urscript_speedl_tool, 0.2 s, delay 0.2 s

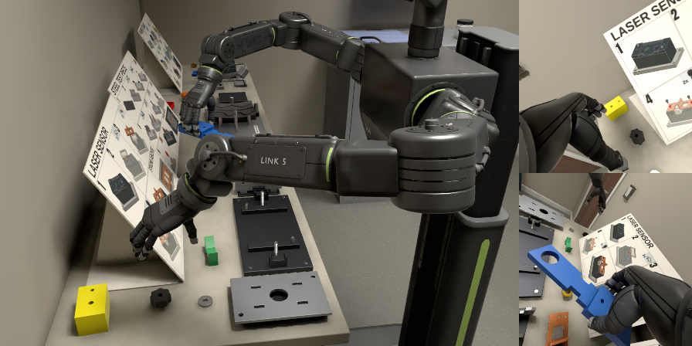R -142 461 1119, 0 100 0, -53 0 -85, 44, tips 14 11 105, 17 67 105, 2 67 105, -11 67 103, -22 62 91. L -156 480 664, -4 98 21, 98 -1 22, 74, tips 12 4 104, 17 -83 106, 3 -83 106, -11 -83 102, -23 -81 89. Base. Camera 644, 0 47 88, 100 0 0

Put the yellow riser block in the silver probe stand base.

speedl(in_tool([0.000, 0.000, 0.000, 0.00, 0.00, 0.00]), a=5) # right
rq_move(163) # right
set_thumb([-0.004, 0.000, 0.005]) # right
set_index([0.000, 0.000, 0.000]) # right
set_middle([0.000, 0.000, 0.000]) # right
set_ring([0.000, 0.000, 0.000]) # right
set_little([-0.006, 0.001, 0.000]) # right
speedl(in_tool([0.004, -0.111, 0.074, 0.00, 0.02, -0.02]), a=5) # left
rq_move(20) # left
set_thumb([0.000, 0.000, 0.000]) # left
set_index([0.000, 0.000, 0.000]) # left
set_middle([0.000, 0.000, 0.000]) # left
set_ring([0.000, 0.000, 0.000]) # left
set_little([0.000, 0.000, 0.000]) # left
set_base([0.000, 0.000, 0.00])
